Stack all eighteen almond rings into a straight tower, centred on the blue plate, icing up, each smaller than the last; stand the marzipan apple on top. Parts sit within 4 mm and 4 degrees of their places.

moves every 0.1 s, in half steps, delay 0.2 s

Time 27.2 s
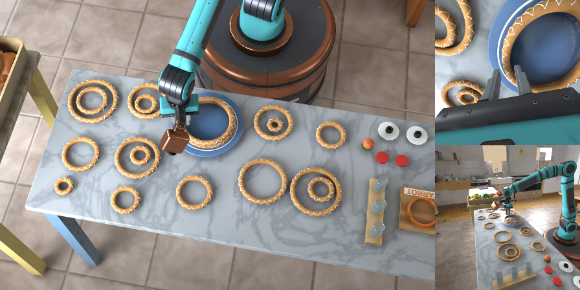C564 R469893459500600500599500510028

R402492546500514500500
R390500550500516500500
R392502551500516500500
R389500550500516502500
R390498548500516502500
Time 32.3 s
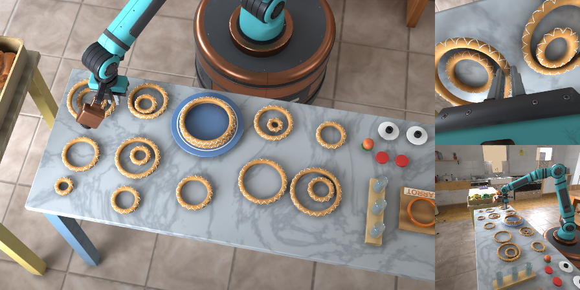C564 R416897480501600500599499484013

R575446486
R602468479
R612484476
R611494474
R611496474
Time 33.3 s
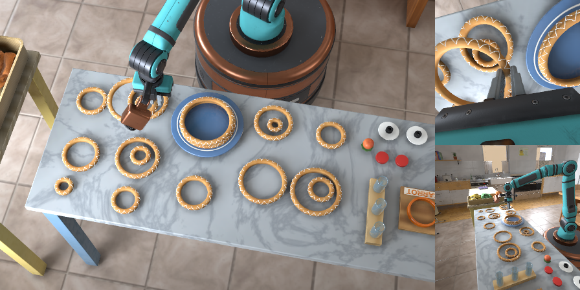C564 R456888471500600501599500484013

R614500475
R614498480
R615496482
R614498479
R612498476
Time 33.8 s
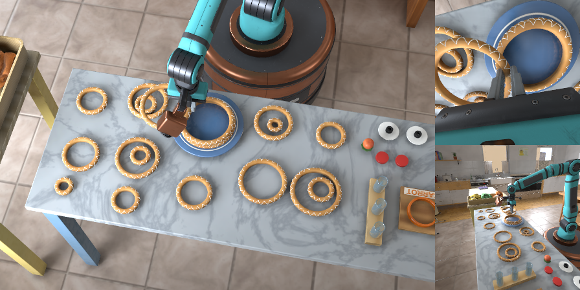C564 R484888465500600501599500484013

R603496475
R590496479
R570502485
R553510489
R532518495
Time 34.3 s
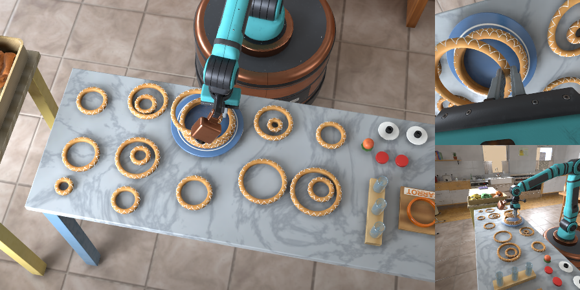C564 R503888461500600500599500484013

R516518499
R504512501
hold
hold
hold
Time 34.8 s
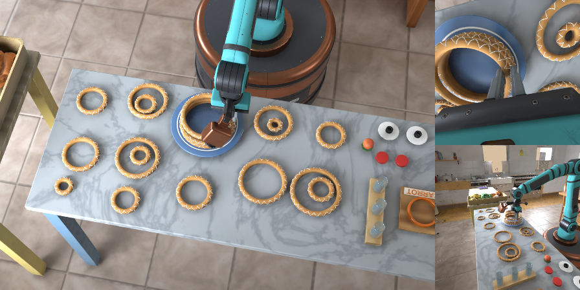C564 R508892460501600500599499484013

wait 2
R500500502
R500504500
R500508500
R500508500
R500508502
R500510502
R500508502
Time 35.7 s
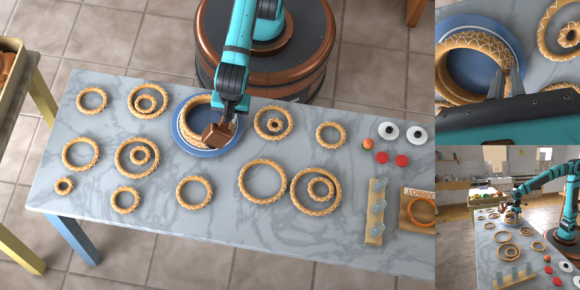C564 R508894459501600500599499484013

R500506500
R500502500
R500502502
hold
R500500502
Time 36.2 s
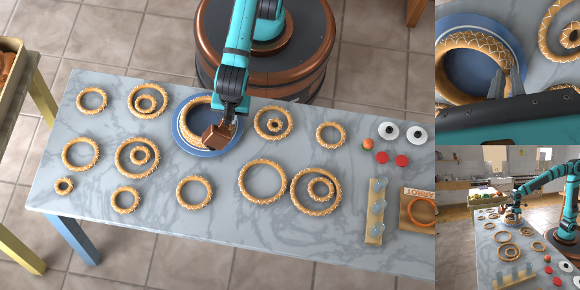C564 R508896459501600500599499484013

R500498502
hold
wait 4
R500498502500500500516
hold
hold
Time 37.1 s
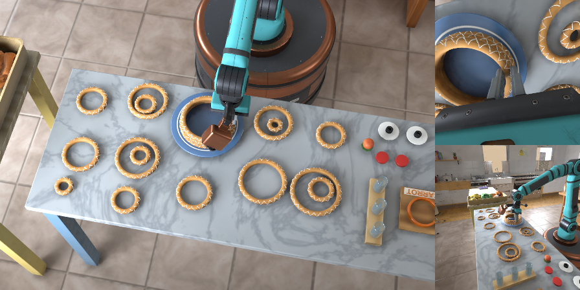C564 R508896459500600500599500484026

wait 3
R500490500
R500480500
R502466498
R508456497
R523454482498502500500
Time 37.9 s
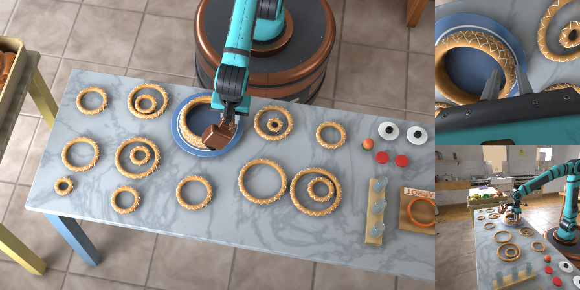C564 R508893459500600500599500484029

R543460467498506500500
R566478448500518500500
R582494436500528500500
R590506430500534500500
R589510431500536500500
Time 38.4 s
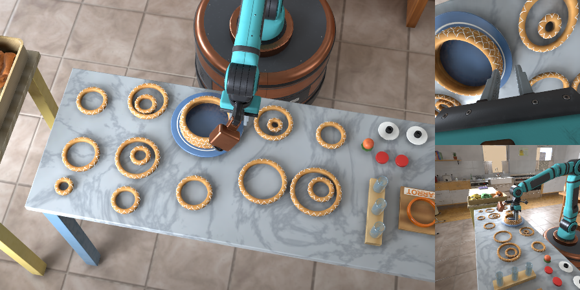C564 R518887451500600500597500475029

R585510431499536498500
R585508431499536498500
R584506429499536498500
R589504429500536500500
R590506428500536500500
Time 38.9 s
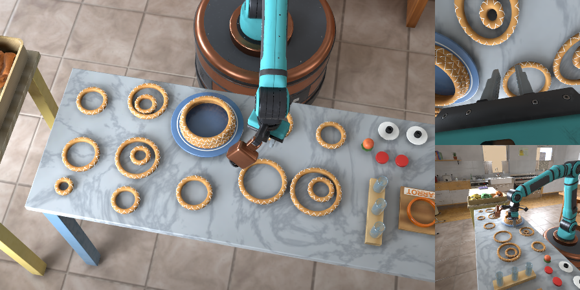C564 R537889434500600500586500449029

R588508431500536500500
R577514439499530498500
R560524451499524498500
R539536468499514499500
R522540483
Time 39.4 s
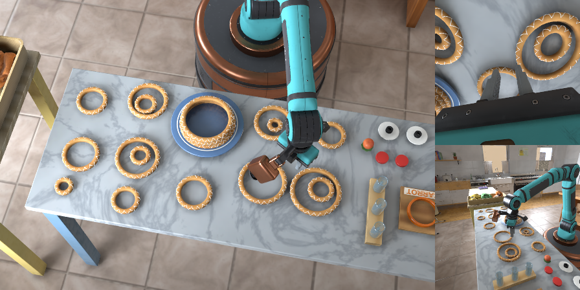C564 R556892419500600500570500429029

R508536494
R500524500
hold
hold
R499498501
